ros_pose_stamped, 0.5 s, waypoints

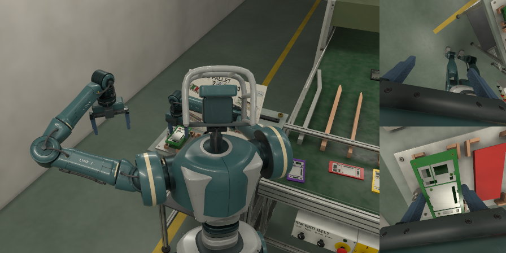R 576 -4 60, 0 -2 -100, -67 -74 1, 75. L 343 304 331, -1 0 -100, 0 -100 0, 110. Base. Camera -735 284 1121, 77 -20 -60, -26 -96 -1
right_pose: {position: {x: 0.5756, y: -0.0038, z: 0.0600}, orientation: {x: 0.934, y: -0.357, z: 0.006, w: 0.009}}
right_gripper: {position: 0.0748}
left_pose: {position: {x: 0.3426, y: 0.3039, z: 0.3310}, orientation: {x: 1.000, y: 0.000, z: -0.003, w: 0.002}}
left_gripper: {position: 0.1100}
base: {forward: 0.0000, left: 0.0000, turn_left: 0.000}

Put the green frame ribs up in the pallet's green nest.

right_pose: {position: {x: 0.5745, y: -0.0058, z: 0.0547}, orientation: {x: 0.936, y: -0.353, z: 0.005, w: 0.008}}
right_gripper: {position: 0.0648}
left_pose: {position: {x: 0.3432, y: 0.3037, z: 0.3309}, orientation: {x: 1.000, y: 0.000, z: 0.000, w: 0.000}}
base: {forward: 0.0004, left: 0.0000, turn_left: 0.000}
